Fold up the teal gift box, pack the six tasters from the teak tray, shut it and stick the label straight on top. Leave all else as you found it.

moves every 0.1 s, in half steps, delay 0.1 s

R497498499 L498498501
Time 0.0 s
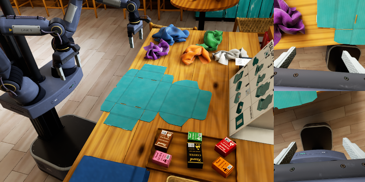C539 R405649481500600500454500411110e331575464 L484663573500600500454500411110e410585593

B504502501
B514505505
B527511510
R504502501 B539516514
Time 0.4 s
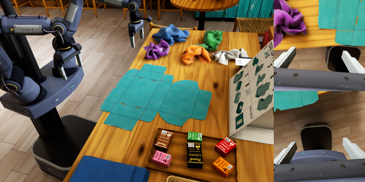C539 R409649481500600500455500411110e334575463 L487663574500600500455500411110e413585593

B549520517
B555523520
B556523520
B554522520
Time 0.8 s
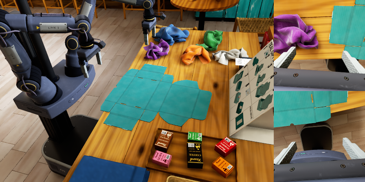C539 R436649484500600500460500408110e358575462 L508663580500600500460500408110e431585595

B549520518
B542517515
L496498499 B530512510
B515507506
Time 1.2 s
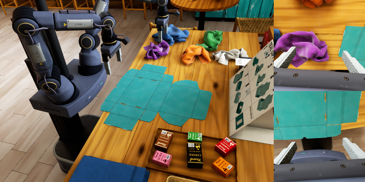C539 R460649487500600500464500407110e384575462 L527663587500600500464500407110e450585599

hold
hold
hold
hold
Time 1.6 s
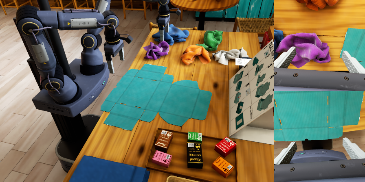C539 R461649488500600500465500406110e389575462 L528663589500600500465500406110e453584600

hold
hold
R495502497500500500492 L493500495500500500492
R487516488502500500500 L475508479
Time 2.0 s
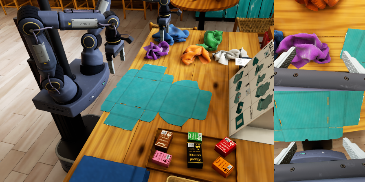C539 R462649488500600500465500406110e390575462 L528663588500600500465500406110e453585600

R478534474502502500479 L451516461498502500481
R467548460504502497500 L427520446496502501500
R460554453505502497480 L413524438496502501472
R455556450505502497500 L408526433496502501500
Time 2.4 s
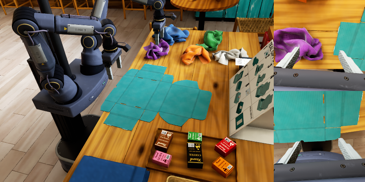C539 R457657482501600502464502407082e386575460 L517667580499600498464498407086e448582600

R454558448504502497487 L410526431495502503488
R456560448504502497500 L412526433495502503500
R459566449504502499490 L410528431495502503489
R464566454504502499500 L410526433496502501500
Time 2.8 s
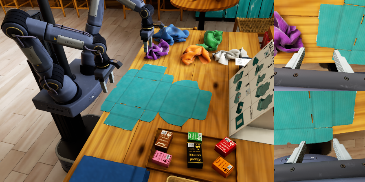C539 R448670471502600505463506407057e378575457 L499673566498600495463495407061e439579600

R467570460504502499497 L410530433496502501493
R476572472504502497500 L421550445496502501500
R485574485 L440570459496502503500
R492568493 L463580477
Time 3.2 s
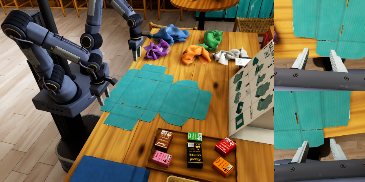C539 R442685464504600508462509408051e380576456 L481682553497600493462493408050e436577600

R498552498 L483570489
R498530502 L493544497498500500500
hold
hold
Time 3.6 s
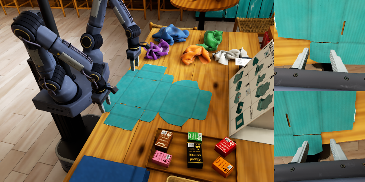C539 R442695463503600508462509408051e389577455 L478694550496600492461491408050e445579596

R498498500 L498498500
R498502502 L498502502
R493512514 L496516511
R489522527 L492532520500500498500
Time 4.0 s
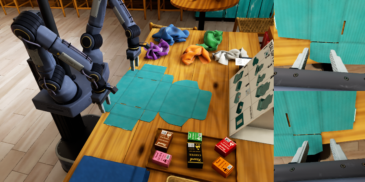C539 R442695464504600508462509408051e389577455 L478695551496600492461491408050e445579596

R491528524500500502500 L493534514
R499524515 L496524501
R502516512 L496514493
R505506513 L493510487
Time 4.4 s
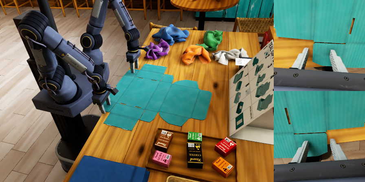C539 R441700468503600508461508408051e395578455 L477700553497600492461492408050e448580595

R506506517 L492508483
R506504517 L490508480
R505502513 L492506483
R502498510 L493502487
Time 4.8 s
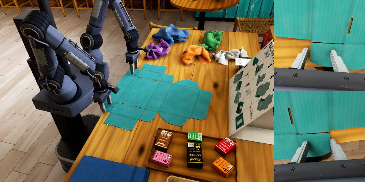C539 R442700470502600507461507408052e396578457 L477700552498600494461494408052e448580593

R501496506 L496498491
R499490504 L496494491
R501484504 L494488491
R501478506 L492480493
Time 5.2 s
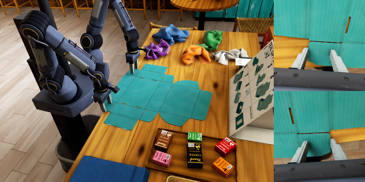C539 R442699470502600507461508408052e395578457 L477700551497600493461493408052e448580593

R504474507 L492478491
R504470511 L494476489
R506472511 L493476487
R506476511 L493476487
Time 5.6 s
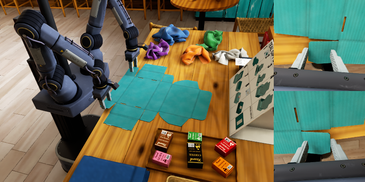C539 R442694471502600507461508408052e391577457 L476695550497600493461493408052e445579595

R500492500504500497500 L500490498496500501500
R494510491505500497500 L504508511495500503500
R491524486509500496500 L507522515491500504500
R492528489509500496500 L505528513490500502500
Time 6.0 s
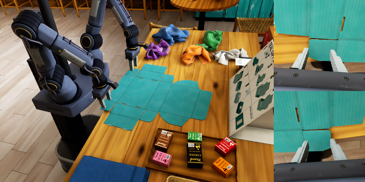C539 R442694470503599510461510408051e389577456 L477695551496599491461490408050e443579596

R494518493 L502520508
L499506504498500500500
hold
hold
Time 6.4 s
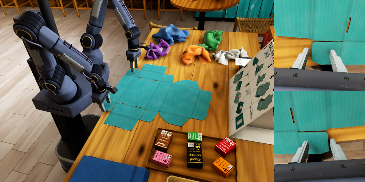C539 R441697469505599513461514409051e391578455 L477698553495599487461486409050e446580597

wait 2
R500506502502500498500 L497504496498500500500
R503514504504500497500 L496510493
R504512507 L496508489498500502500
R505502513 L496502489498500502500
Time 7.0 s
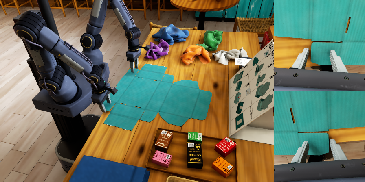C539 R442699469506599514462515409051e392578454 L477699552495599486461485409050e447581596

R502492512504500497500 L496494491494500501500
R502484510507500496500 L494486493490500502500
R502476510513500493500 L494476489487500505500
R504472511519500492500 L493470487483500508500
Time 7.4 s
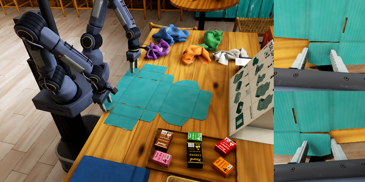C539 R442698470507598516461518409052e391578454 L477698551493598484462482409052e446580597

R505468515522500489500 L492466483477500509500
R506468519522500489500 L490468480477500509500
R507472525517498492500 L486472474481500506500
R508478527511498496500 L486478470489500504500
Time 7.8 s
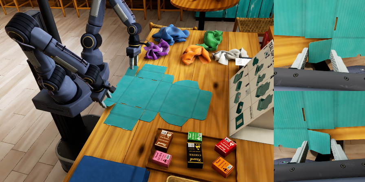C539 R443691472512595529463531413051e384577453 L476692549488595472463470412051e442580601

R510476530 L486478470
R515474532 L483476467
R518476539500500500500 L479476459500500500500
R520482547498500500500 L476480452502500500500
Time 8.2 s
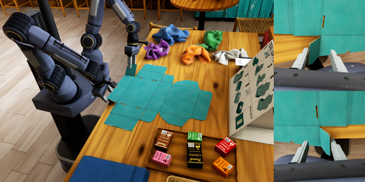C539 R446686478514593533464536414051e382577453 L473687542487594468464465413050e440579601

R522492555 L477492448
R525504560 L476506446
R521522553500500500500 L480520451
R517532543 L481530457
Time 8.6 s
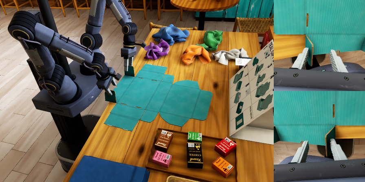C539 R451685489513594532464534413051e387577455 L469685532487594469464466413050e442579598

R511536532 L485538466
R507536523 L489538478
R503534516 L491534486
R500528510 L492528489
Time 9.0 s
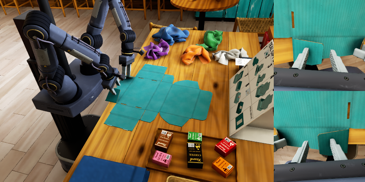C539 R454692496513594532464534413050e399579456 L466693524487594469464466413050e450581591

R497516507 L495516495
hold
hold
R494478493500500500500 L500480508500500498500
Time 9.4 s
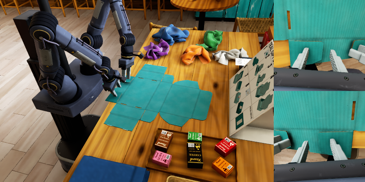C539 R454696497514594531464534413051e403580457 L465696523487594469464466413050e453582589

R490460482496502499494 L502458520501500496494
R484464473487502495500 L505464532505500487500
R481486467476502493488 L510486537512498477489
R482500465469504490500 L512500538516496470500
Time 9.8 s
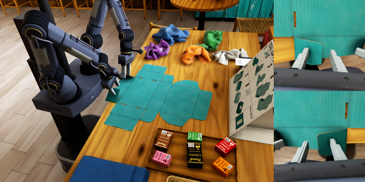C539 R452690494515595527463531412051e394577458 L466691527491595471463470412050e446579593

R485504466467504491488 L512504536516496470486
R483506467467504491500 L511504534514496470500
R481506467467504491497 L511504532514496470496
R484504473474504491500 L508502527513496475500
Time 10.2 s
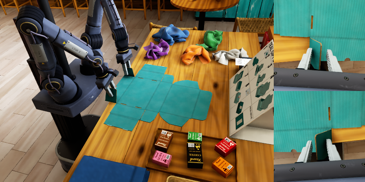C539 R449691487522597505463513408033e389575463 L469691534513597481460488409034e438576593

R487502478480504492500 L507500523510498480500
R491500488487502495500 L503500514506498489500
hold
hold
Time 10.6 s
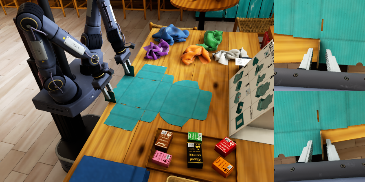C539 R446692482527596489461501408030e388573468 L470692539527596489461500408030e435575591

hold
hold
hold
R496500501 L496500503
hold
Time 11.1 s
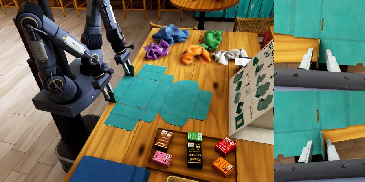C539 R446692482527596489461500408030e388573468 L470692539527596489461500408030e435575591

hold
hold
R498498500500500500470 L498498500500500500470
hold
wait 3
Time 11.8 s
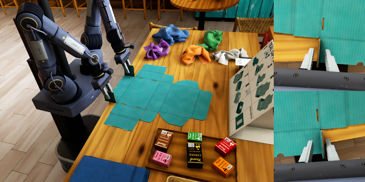C539 R446692482527596489461500408022e388573468 L470692539527596489461500408018e435575592

hold
hold
hold
R511500496500498500500 L509500492500498500500
R530500486500494500500 L527500482500494500500
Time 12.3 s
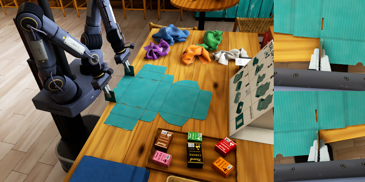C539 R446692482527596488461500408002e388573468 L470692540527596489461500408002e435575592

R543500479502492502500 L538500478501490504500
R543502479505492505500 L533496481503492514500
R535500482507494513500 L524494487507494523500
R524498487509496523500 L514492491511496530500
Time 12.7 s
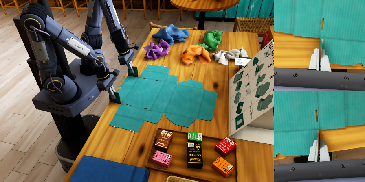C539 R453692478525596490464500407003e393574467 L476692536525597492464501407002e440576587

R516496490510498529500 L509494492512496536500
R511496494513498532500 L509494494512498536500
R509496496513498532500 L509496494512498536500e554524483
R511496496513498532500 L509496494512498536500
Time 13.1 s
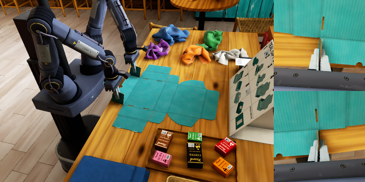C539 R458690476505600498465500406002e400577463 L479690534503600499465500406002e448579585

R512498498513498534500 L509498496512498536500
R512498498513500532500 L507500496513498534500
R512500498513500534500 L508502498513498532500
R512500498513500534500 L509504496511498532500
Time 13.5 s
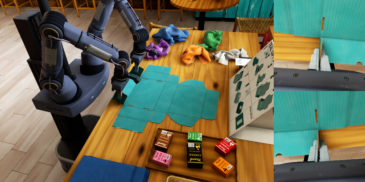C539 R460689475480598507466499406002e412582461 L482689533479597508466500406002e458584580

R510502498513500532500 L509506496511500532500
R510504498513500532500 L509506496511500530500
R507504496512500530500 L509508496510500527500
R505504497512502526500 L507510496509498523500
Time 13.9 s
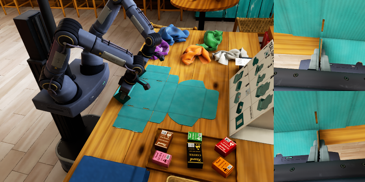C539 R463688474457589515466500406002e425590460 L484688532456589516466500406002e469592573

R502504500508502517500 L504510499505498513500
hold
hold
hold
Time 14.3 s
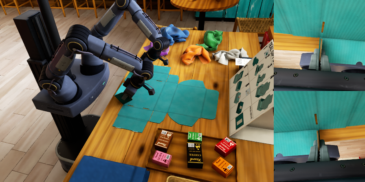C539 R465688473447582520466500406002e431596459 L486688532445581520466500406002e474598570

R496504501500500502524 L498510500500500498524
hold
hold
hold
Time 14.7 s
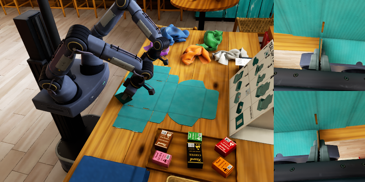C539 R465688473446582519466500406002e431596459 L486688532445581520466500406002e474598570

R496500501 L496506501
hold
R494482501 L495482503
R492456502 L491458506
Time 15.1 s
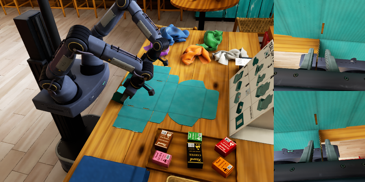C539 R464689473446582520466500406026e431596459 L485689532446582519466500406026e474598570

R492434500499500496500 L492434510499500496500
R492426493498500488505 L501422512496500489500
R501442484496500480508 L513438512490500482508
R510468471494502473500 L525468513486498474500
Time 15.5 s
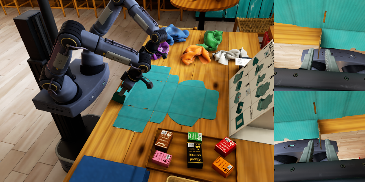C539 R463677473449584519466501406026e424590459 L485677534449584518466500406026e467591574

R517488466493502467513 L535492513486498470513
R519496463493502465500 L540500514483498469500
R519498463493502465505 L538498515483498469513
R520496461492502463500 L542494516483498467500
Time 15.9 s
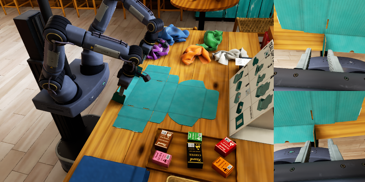C539 R466673466470594515465504406039e413584457 L492674536467594508467496406039e460586582

R528498459493500465505 L548496512483500467504
R542502454493502465500 L561504508483500469500
R560512453492502473500 L577514496486498474500
R576520455496500482500 L590520481492498483500
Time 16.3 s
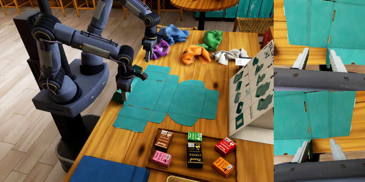C539 R473673457495599510466508406049e405581455 L502673539490599496466492406049e454583588

R587528459498500492500 L593526476
R589532459 L597530474500500498500
R578542465 L586540480500500498504
R567558470 L570558485
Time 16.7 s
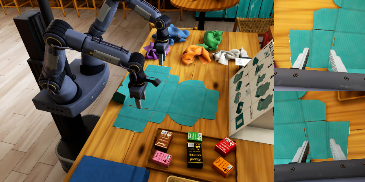C539 R490678448502600509466509406049e418588453 L522679534497600492466492406049e466590582

R545566480 L545568491
R522564489 L521566494
R505546497 L505546497500500498504
R500522500 L500522500500500498497
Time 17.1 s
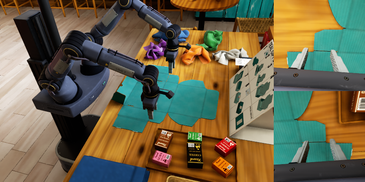C539 R501691443502600509466509406049e430598451 L533692532497600492466492406053e476600576

hold
hold
hold
hold
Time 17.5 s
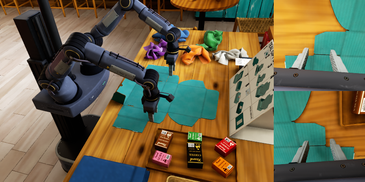C539 R501694443503600508466509406049e431600450 L534695532498600492466492406050e477601576

hold
R498514500 L499512496
R498530502 L503526495500502502500
R500534502500502500500 L501532496
R501524504 L499524496
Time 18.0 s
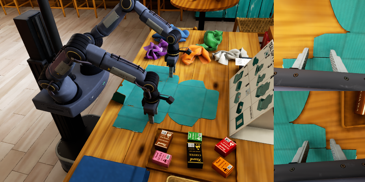C539 R502699443503600508466509406049e432601450 L534699531497600492466492406050e478603575

R500514510 L494512491
R501506514 L493506487
R501506516 L493506487498500500500
hold
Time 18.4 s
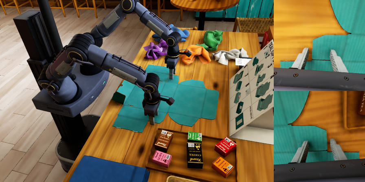C539 R502700444503600507465507407051e434602451 L534700530498600494466493406051e479604573

hold
hold
R503506514 L495504487
R504504518 L494504483
R504502518 L495502487
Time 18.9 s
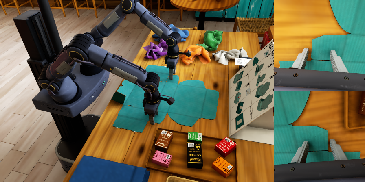C539 R502700444502600506465507407051e434602451 L534700529498600494466493406051e479604573

R503500514 L496500491
R502496508 L494498493
R502492508 L495494495
R500484508 L495486495
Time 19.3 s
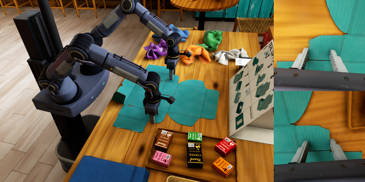C539 R503700445502600507465507407051e434602452 L534700528497600494466493406051e479604572

R500478508 L495480495
R500474510 L494474493e500496508
R502474512 L494472491
R503472514 L493470487
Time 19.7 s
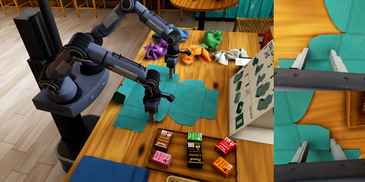C539 R503697446503600507465508407051e433601452 L534697528497600493466493406051e478603574

R502474512 L493474485
R498488502504500497500 L497488495496502501500
R492508491505500497500 L502508508494502501500
R491524488507500496500 L503522514492500502500
